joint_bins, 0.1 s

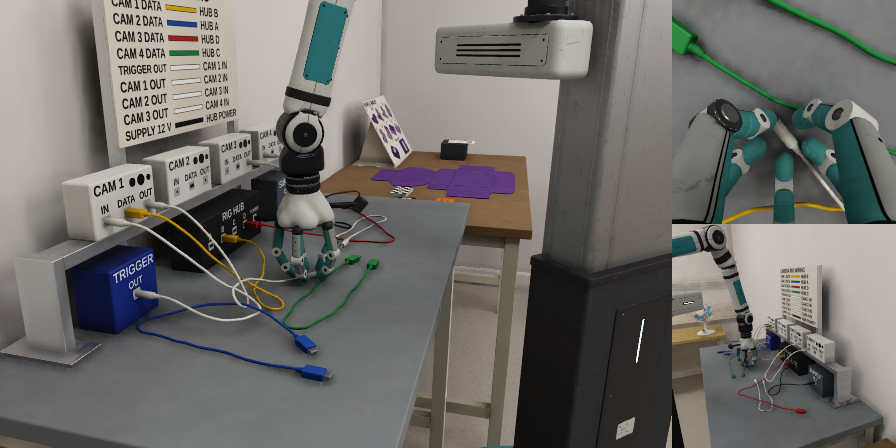R joints -74 66 98 -5 18 -22, 193 454 20, 1 -6 -100, -19 98 -6, 33, tips 0 -24 146, 24 -8 146, 14 20 147, -15 20 147, -24 -8 147. Torso joints 930. Base. Camera -701 871 401, 85 -45 -29, -47 -88 0

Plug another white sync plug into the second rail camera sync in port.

128 129 128 128 127 128 50 128 129 128 128 128 128 128 128 128 128 127 128 129 128 128 128 128 128 128
